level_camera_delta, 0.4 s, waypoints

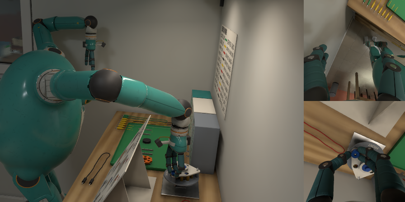R 122 592 1018, 0 100 0, -34 0 94, 15, tips 0 -16 146, 12 16 147, -12 16 147. L -315 393 1760, 0 100 0, 34 0 -94, 126, tips 0 75 145, 12 -74 147, -12 -74 147. Base. Camera 691, 2 31 95, 100 -7 0

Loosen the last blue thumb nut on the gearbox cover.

R501500501500427500485t500510495i500491496m500493497 L500500500 B500500500
